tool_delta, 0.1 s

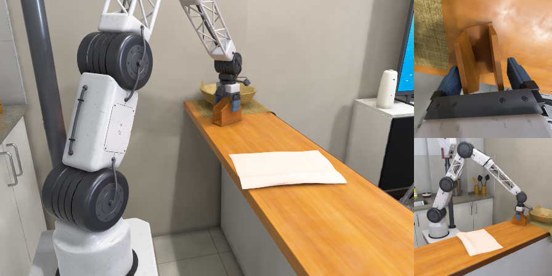R 88 429 1453, 0 100 0, 65 0 -76, 88. Camera 504, 0 37 93, 100 0 0

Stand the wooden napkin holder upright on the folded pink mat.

R500500500500500500494
